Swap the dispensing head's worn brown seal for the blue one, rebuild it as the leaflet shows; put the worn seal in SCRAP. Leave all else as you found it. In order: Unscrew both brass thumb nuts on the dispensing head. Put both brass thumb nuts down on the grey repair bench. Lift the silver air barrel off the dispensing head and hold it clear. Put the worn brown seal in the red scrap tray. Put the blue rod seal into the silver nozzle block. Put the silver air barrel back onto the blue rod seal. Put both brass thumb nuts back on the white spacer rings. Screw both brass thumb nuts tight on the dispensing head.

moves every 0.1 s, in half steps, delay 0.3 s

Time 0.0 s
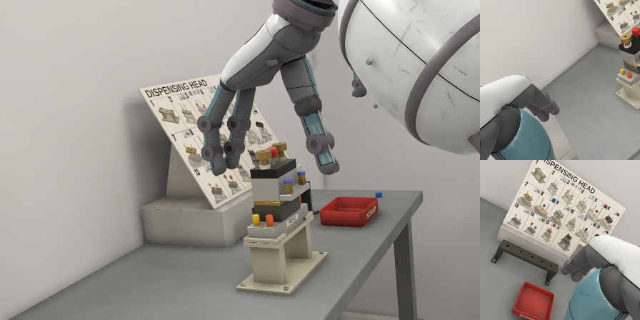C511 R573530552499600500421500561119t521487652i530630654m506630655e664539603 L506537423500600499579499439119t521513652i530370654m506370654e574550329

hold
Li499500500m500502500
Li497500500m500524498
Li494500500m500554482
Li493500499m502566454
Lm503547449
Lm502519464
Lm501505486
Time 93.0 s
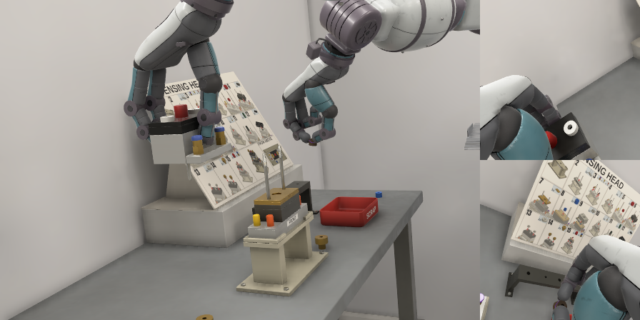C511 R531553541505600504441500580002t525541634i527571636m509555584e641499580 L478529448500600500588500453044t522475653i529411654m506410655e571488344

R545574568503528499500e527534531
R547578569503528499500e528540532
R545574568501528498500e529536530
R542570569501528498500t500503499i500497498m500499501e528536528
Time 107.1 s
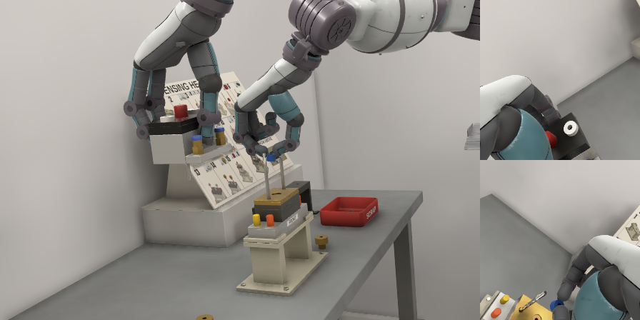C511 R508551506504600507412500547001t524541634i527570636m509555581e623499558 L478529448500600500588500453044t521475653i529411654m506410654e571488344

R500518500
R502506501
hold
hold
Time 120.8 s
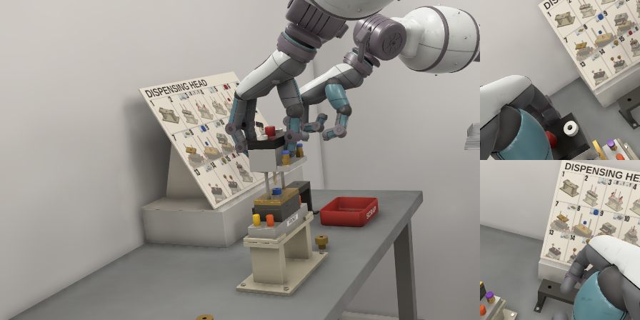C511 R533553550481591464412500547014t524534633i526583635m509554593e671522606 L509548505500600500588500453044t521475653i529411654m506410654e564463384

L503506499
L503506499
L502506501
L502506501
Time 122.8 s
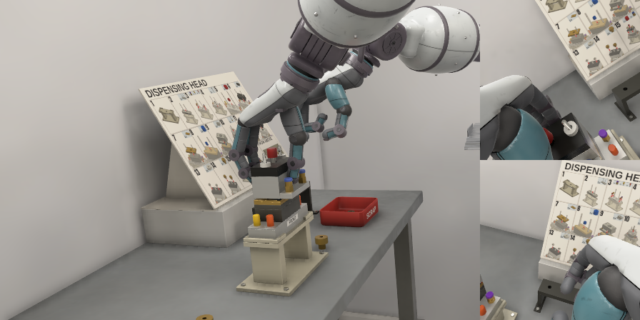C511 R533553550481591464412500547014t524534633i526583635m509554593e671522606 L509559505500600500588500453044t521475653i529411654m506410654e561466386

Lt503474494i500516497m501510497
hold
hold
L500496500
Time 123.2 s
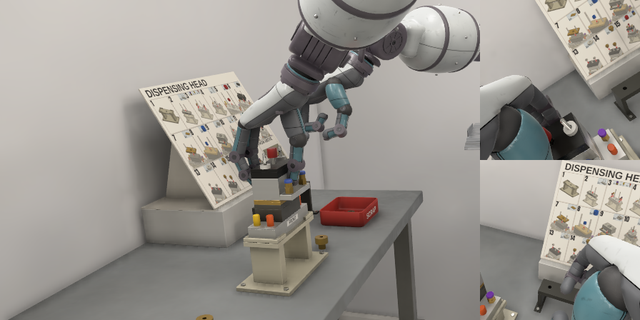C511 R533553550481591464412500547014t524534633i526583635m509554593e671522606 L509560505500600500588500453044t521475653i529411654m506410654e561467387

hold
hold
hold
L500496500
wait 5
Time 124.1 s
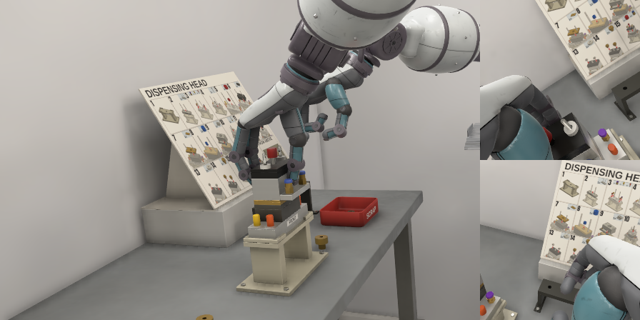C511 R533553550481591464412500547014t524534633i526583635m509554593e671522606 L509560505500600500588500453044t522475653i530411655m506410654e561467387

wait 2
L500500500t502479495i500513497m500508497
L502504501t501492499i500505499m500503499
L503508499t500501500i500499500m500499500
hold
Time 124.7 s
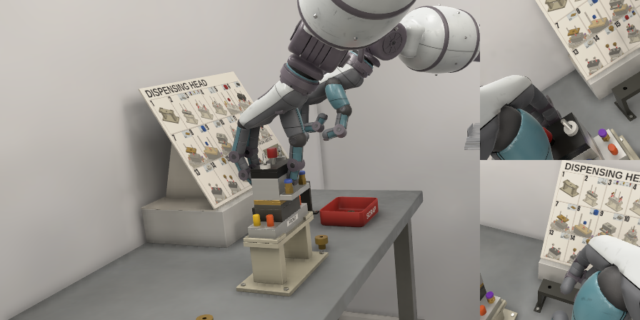C511 R533553550481591464412500547014t524534633i526583635m509554593e671522606 L509560505500600500588500453044t522475653i530411655m506410654e561467387

Lt500501500
Lt500501500i500499500m500499500
Lt500503500i500498500m500498500
Lt500506500i500493500m500494500
Lt500508500i500490500m500491500
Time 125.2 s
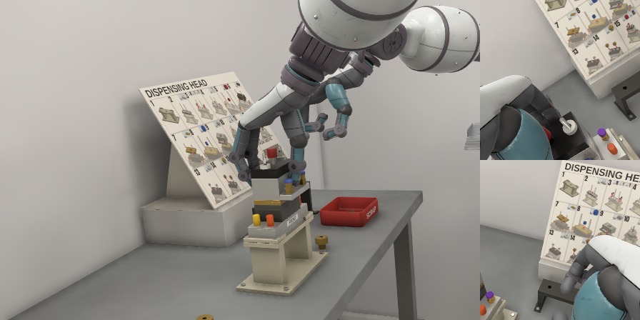C511 R533553550481591464412500547014t524534633i526583635m509554593e671522606 L509560505500600500588501453048t521477653i530409655m506408654e561467387

Lt500507500m500492500
hold
hold
hold
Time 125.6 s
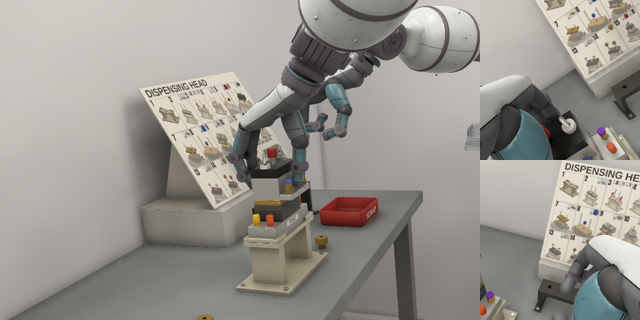C511 R533553550481591464412500547014t524534633i526583635m509554593e671522606 L509561505500600500588500453060t521482653i530402655m506402655e561467387

L500488500
L500474500
L500456500
L500444500
L501432498
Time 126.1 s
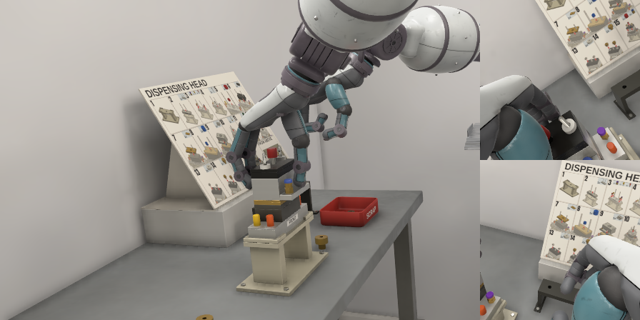C511 R533553550481591464412500547014t524534633i526583635m509554593e671522606 L509560505500600500588500453068t521486653i530398655m506398655e561467387

L502426494
L502438494
L501458496
L498480499
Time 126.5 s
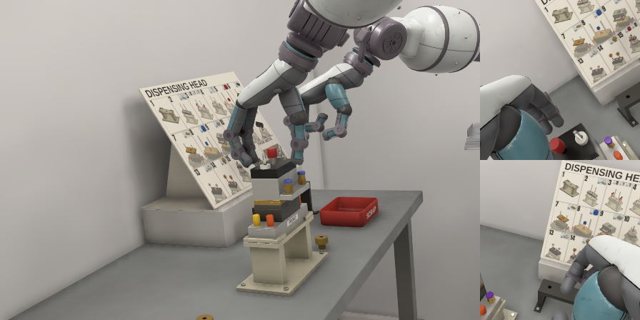C511 R533553550481591464412500547014t524534633i526583635m509554593e671522606 L509549505500600500588500453068t521486653i530398655m506398655e564464385

hold
hold
hold
hold
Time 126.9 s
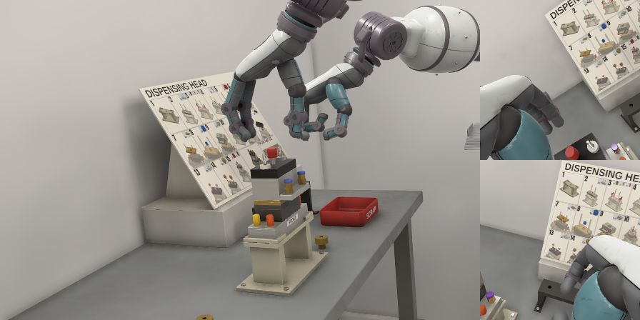C511 R533553550480591464412500547014t524534633i526583635m509554593e671522606 L509539504500600500588500453068t521486653i530398655m506398655e566461383

hold
Li500499500
Lt500506501i498493501m500513495
Lt500515501i495483501m500532479
Lt500522499i493481499m502541457
Lt500520498i494482497m503531448
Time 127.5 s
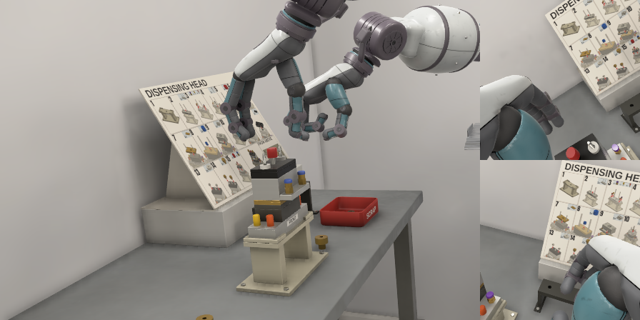C511 R533553550481591464412500547014t524534633i526583635m509554593e671522606 L509539504500600500588500453069t521487653i530397655m506398654e566461383

hold
hold
Lm500501495
hold
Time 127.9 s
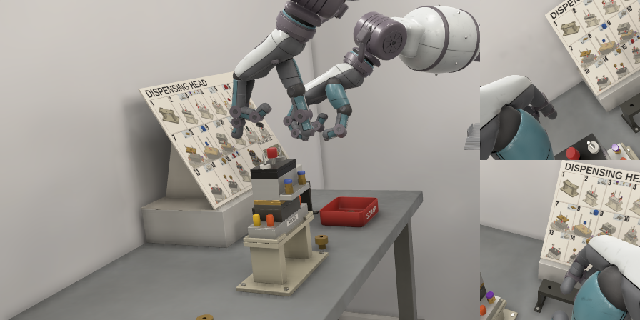C511 R533553550481591464412500547014t524534633i526583635m509554593e671522606 L509539504500600500588500453082t521511653i522373654m508444603e566461383

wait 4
Rt500500501i500500501
Rt500495507i498507509
Rt500481517i496523518
Rt501469519i496538516
Rt498461511i498532508
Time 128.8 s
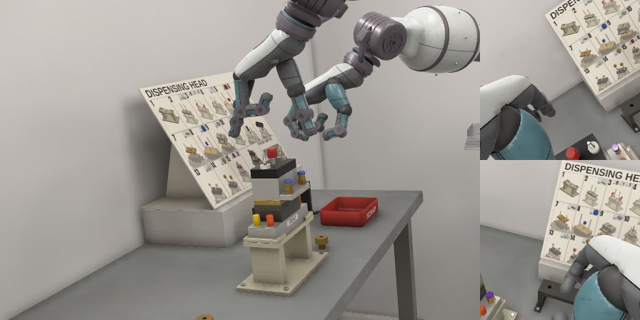C511 R533553550481591464412500547015t524534634i526583636m509554593e671522606 L509539504500600500588500453085t521513652i522371653m509446593e566461383

Rt499473502i500521499
Rt497487498
Rt498494498
hold
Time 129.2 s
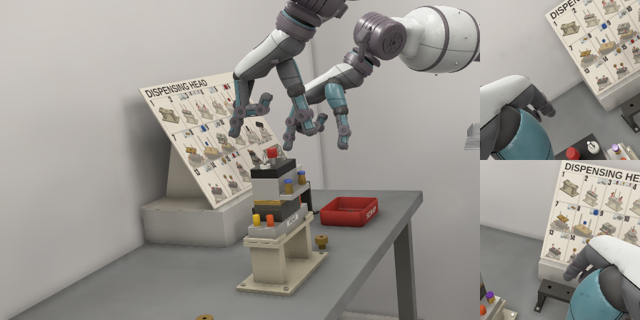C511 R533553550481591464412500547074t523495654i521624654m509554593e671522606 L509539504500600500588500453085t521513652i522371653m509446593e566461383

hold
hold
hold
R501502498t500503501 L499500497t500497501i500503501
R500514496t500509501i500496501 L492500486503502499500t500492501i499510502
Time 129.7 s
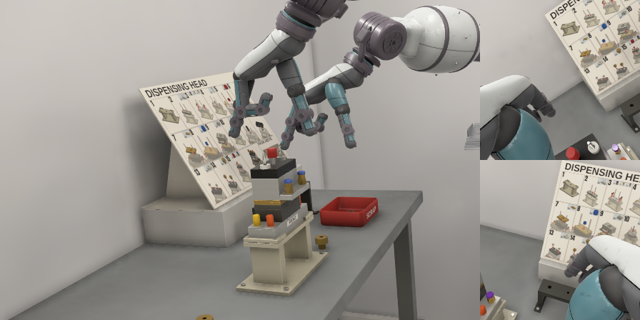C511 R533553550481591464412500547085t521486652i522629653m509554593e671522606 L509539504500600500588500453085t521513652i522371653m509446593e566461383

R498530489t500512502i500493502 L482502470505504498500t500489501i499513502
R496558477t500513500i500491501 L464508443507506494500t500489500i500513500
R495580468t500511500i500490500e485534494 L448516423510510491500t500490500i500511500
R495596464t500511500i500490500e483540494 L438528415512512490500t500490500i500510500
R493598463t500510500i500490500e483544494 L438542415512514490500t500489500i500510500
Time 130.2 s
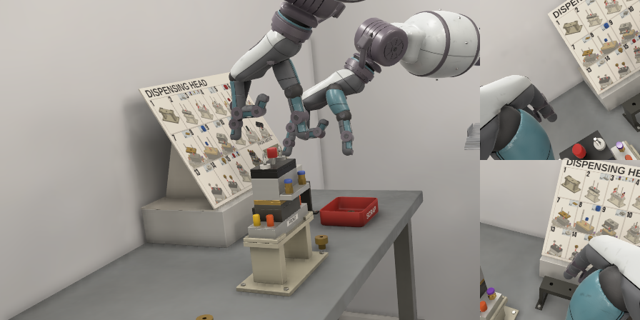C511 R533557549480591464412500547072t521496653i522624654m509554593e670524606 L507539500501600502587500451069t521503653i521383655m509446593e566464379

R495600464t500511500i500490500e480550490 L442558420512514492500t500489500i500510500
R495588468t500511500i500490500e481546488 L446564428512512492500t500489500i500510500
R498568476t500510500i500490500e489534494 L451574432512512490500t500490500i500505500
R499546485t500507500i500489500e491526495 L454580435512512490500t500492500i500505500
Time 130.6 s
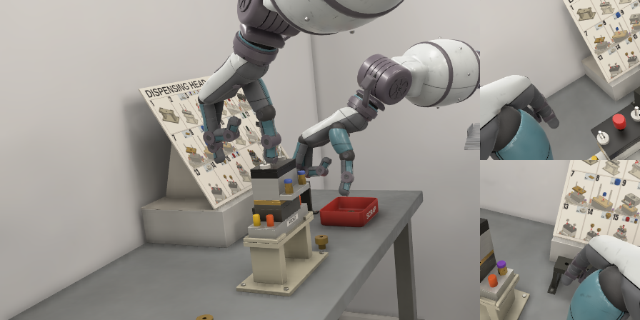C511 R532577541481591464412500547051t521510653i522610655m509554593e667532605 L495546483509599510582499443049t521490653i521396655m509446593e563480361

R499518491t500501500i500495500 L454584440512512492500t500501500m500500499
R499504497t500502500i500495500 L457586443512512492500t501497499i501509499m500500497
Rt501500500i500498500 L461592445512512492500t500499500i500502500m499500500
Rt500505499i500494499m500500498 L461592445512510492500t500498500i500502500m500500501
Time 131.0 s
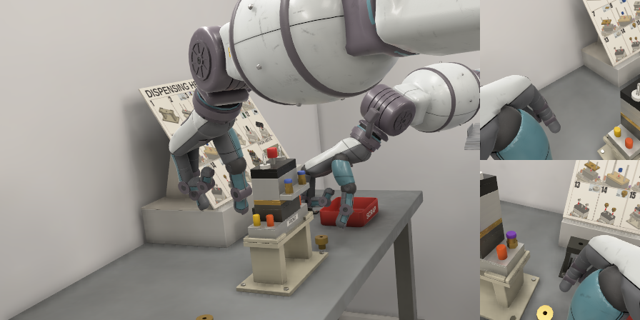C511 R531590537481591464412500547034t521521653i522596655m509554593e665540604 L485562469517597518577498436034t521479653i521404655m509446593e562498350

Rt500501500i500499500m500500501 L462590447512510492500t500494500i500505500m500500499
Rt500503500i500496500m499500500 L466584449510510491500t500499500i500499500m500500501
Rt500499500i500501500m500500501 L476562461508510495500m500500501
Rt500499500i500501500 L484540475506506496500
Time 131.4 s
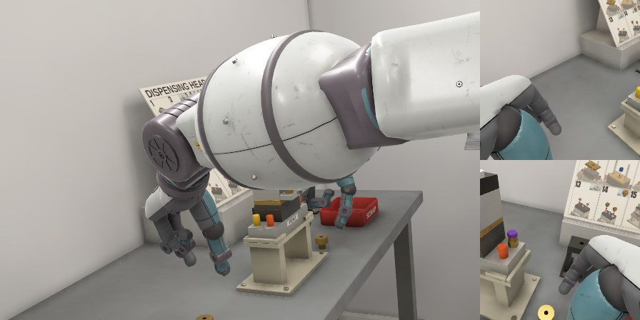C511 R531590537480591464412500547029t522524653i522592654m509554592e665541603 L477581458525594524571499430031t521478653i522409655m508446592e560511346

L493518489
hold
hold
L500500500
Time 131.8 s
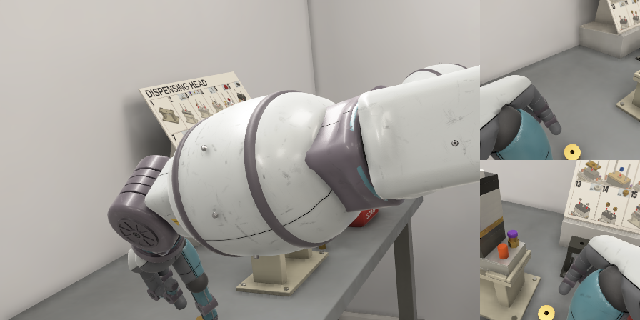C511 R531590536481591464412500547030t521523653i522592654m509554592e664541603 L473593451530591527567500425030t521477653i522408655m509446593e559518347

hold
hold
R500502500 L500502500
L498502499
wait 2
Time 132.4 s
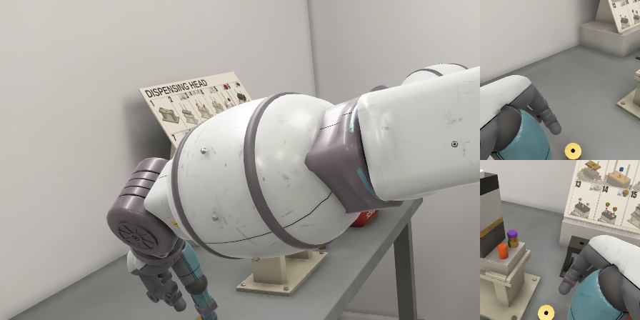C511 R531590536481591464412500547030t521523653i522593654m509554593e665541603 L473593451530591527567500426030t521477653i522407655m509446593e558519347

hold
R496506494t500503500i500497500 L507506505t500497500i500503500
R492514486t500501500i500499500 L511512511t500498500i500502500
R492522482t500505500i500495500m500500499 L512520513t500494499i500506499m500500498
R491526484t500502500i500498500m500500501 L512524513t500498500i500502500m500499500
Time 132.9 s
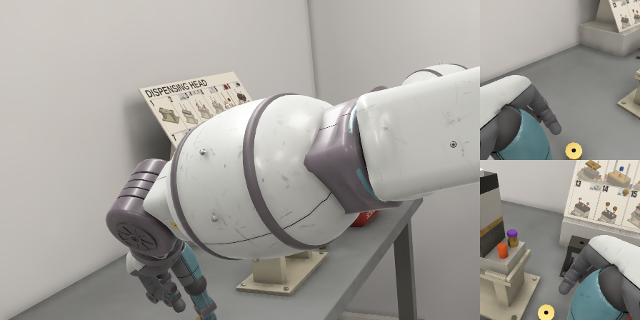C511 R531590536481591464412500547030t521523653i522593654m509554593e665541603 L472593451530591527567500426030t521477653i522407655m509446593e558519347

R493526489t500504500i501496500m500500501 L509524510t500497500i501504500m500500501
R498522493t500504500i501496500 L505518504t500498501m500500501
R501514498t500499500i499500500 L502512501t500497500i500503500
R500506500t500503500i500497500m500500498 L500508500
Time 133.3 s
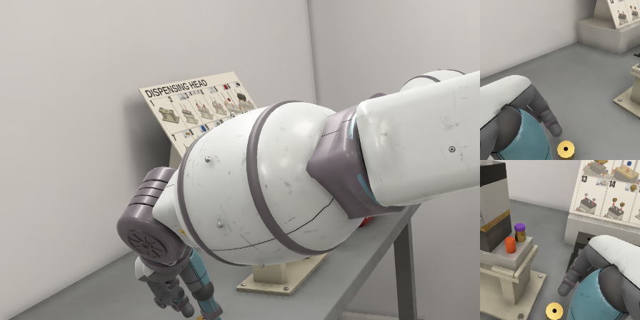C511 R529594533481591464412500547024t522527653i522589654m509554592e662544602 L475597453530591527567500425024t521473653i522412654m509446592e558519347

Rt499500500i500499500m500501500 Lt500499500i499500500
R500500500500502500500t500504500i501496500 L500500500502502501500t500497500i500503500
Rt500507500i501494500m500500501 Lt500493500i501506500
R500500500500500500500t500510500i501491500 L500500500500500500500t500490500i501509500
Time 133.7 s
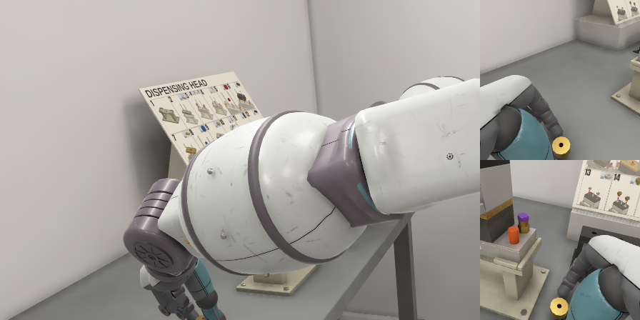C511 R529597533481591464412500547022t522528653i522587655m509554593e661546601 L476600454530591527567500426020t522470653i523414654m509446593e558520348

Rt500501500i500499500 Lt500498500i500502500
Rt500505499i500495499m500500498 Lt500495499i501506499m500500497
R500496500t501510497i501490497m500499496 L500496500t501491497i502509497m500501496
R500490500t501513497i502488497e499484502 L500490500t501489497i502510497m500500496
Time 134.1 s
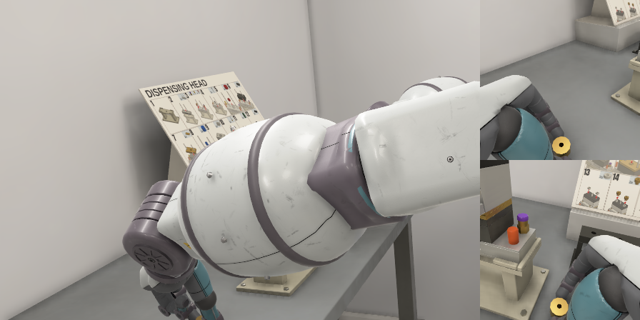C511 R529597533480591464412500548011t522536653i524580655m509554593e661546601 L475600453530591528566501425011t522464653i523420655m509446593e558520348

R500486500t501511497m500500496e499482502 L500486500t501489497i501511497m500500496
R500488500m500500496e498492499 L501488498m500500496
R500494500i501489497m500500496 Lm500500496
Rm500500496 L500498500m500500496
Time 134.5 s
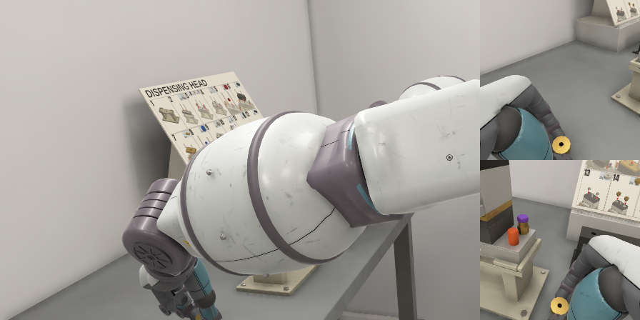C511 R529597533480591464412500548007t522538653i524577654m509554590e661545601 L475599454530591527566500425007t522462652i524422654m509446589e558520348

Lm500500496
Rm500500496
R502496501 L500496500m500500497
R502482501m500501497 L500484500
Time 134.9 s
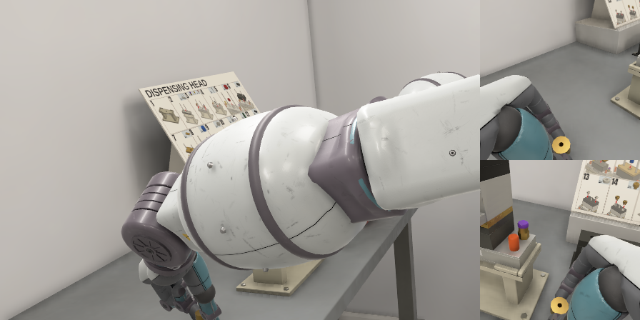C511 R529595533480591464412500548007t521538652i524577654m509554585e661544601 L475597453530591527566500425007t522462653i524423654m509446584e558519347

R500462500 L502468501500498500500m500499498
R496432494e494462500 L510444512500496500500
R491406490m500501498e487446495 L519422524500492500500
R487390489e484438492 L526408533500490500500
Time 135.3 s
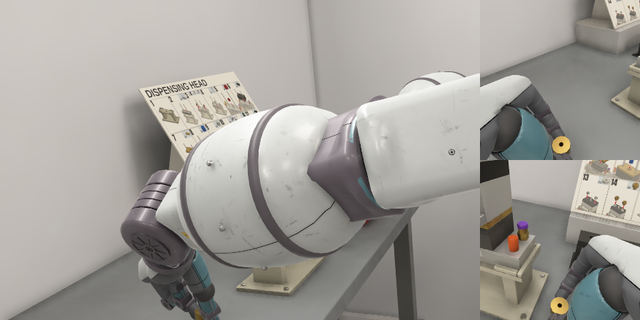C511 R529594533480591464412500548007t521538652i524577654m509554581e661543602 L475596453530591527566500425007t522462653i524423654m509446580e558519347

R485388488e483438489 L529406537500488500500
R484390485e480442486 L530408539498488499500
R479390481e474440479 L529408541500488500500
R475394476e468440473 L531410544500488500500
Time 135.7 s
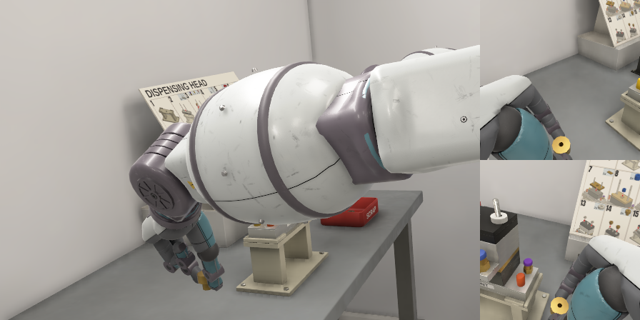C511 R527576531480591464412500548008t521538652i524577654m509556579e659533601 L479581458529591529570501429008t522462653i524423654m509445579e561515345

R472396468e463442467 L534412545500490500500
R464406454e451448456 L537414550500490500500
R456418447e448450450 L539418555500488500500
R458450448 L541426561500488500500
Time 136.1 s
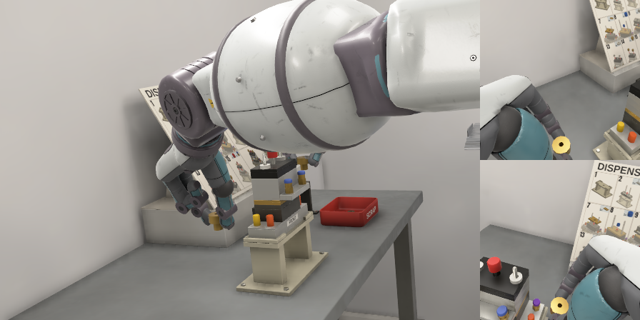C511 R523553527480591464412500548008t521538652i524577654m509556578e654521597 L485562467526591531577500436008t522462653i524423654m509445579e563508344

R466476455502500501500 L544432564501488498500
R479506475 L550446572501486498500
R492522493 L553462576500486500500e500444539
R499522502 L547484567500488500500e499454536
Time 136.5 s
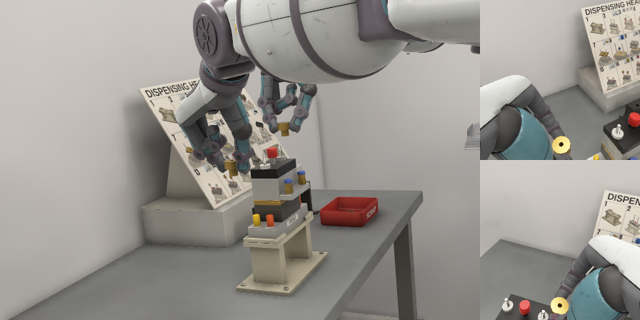C511 R515537517481591464412500548008t521538652i524577654m509556578e644511587 L493545478523591533582500442008t522462653i524423654m509445579e564497348

L535502550502492501500
L517520523502496501500
L506526507
L500518500
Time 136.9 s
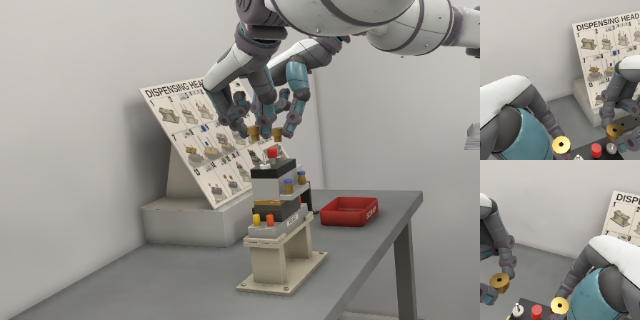C511 R512539514481592465412500548008t521538652i524577654m509556578e641512584 L503537493520591535587500451008t522462653i524423654m509445579e564485356

L500508500500500500500
hold
hold
hold
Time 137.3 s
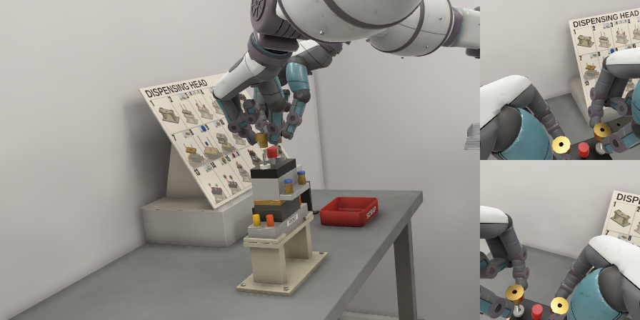C511 R512539513481592465412500548008t521538652i524577654m509556578e641512584 L505541496519591536588500452008t522462653i524423654m509445579e563483358

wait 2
R502500501 L501498503
R502502501 L500502504
R502506501 L501506503
R500510500 L500510500
